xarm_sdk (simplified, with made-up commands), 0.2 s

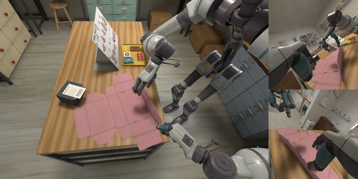R 601 -14 937, 12 4 -99, 95 29 13, 66, tips 21 15 153, 29 101 154, 6 101 155. L 654 233 965, 28 -61 -74, -31 68 -67, 0, tips 30 -54 100, 26 -60 154, 8 -54 93. Base. Camera 885 335 1574, -30 -48 -83, -89 45 6
right.set_servo_cartesian([601.1, -14.5, 937.3, 172.6, -0.2, 106.8])
right.set_gripper_position(472)
right.move_thumb(21.0, 14.7, 152.8)
right.move_index(29.5, 101.2, 154.5)
right.move_middle(5.6, 101.3, 154.7)
left.set_servo_cartesian([654.0, 233.0, 965.3, -138.0, 0.2, -155.4])
left.set_gripper_position(0)
left.move_thumb(29.6, -54.3, 99.9)
left.move_index(25.7, -60.0, 153.7)
left.move_middle(8.5, -54.4, 93.2)
base.move(0.0, 0.0, 0.0)

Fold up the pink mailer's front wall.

right.set_servo_cartesian([588.7, -20.0, 932.4, 171.2, 0.6, 98.3])
right.set_gripper_position(474)
right.move_thumb(21.0, 14.6, 152.8)
right.move_index(29.4, 101.4, 154.5)
right.move_middle(5.6, 101.5, 154.7)
left.set_servo_cartesian([654.0, 233.0, 965.2, -138.0, 0.2, -155.3])
left.move_thumb(29.5, -54.4, 99.9)
left.move_index(25.5, -60.4, 153.8)
left.move_middle(8.5, -54.4, 93.1)
base.move(0.1, 0.0, 0.0)
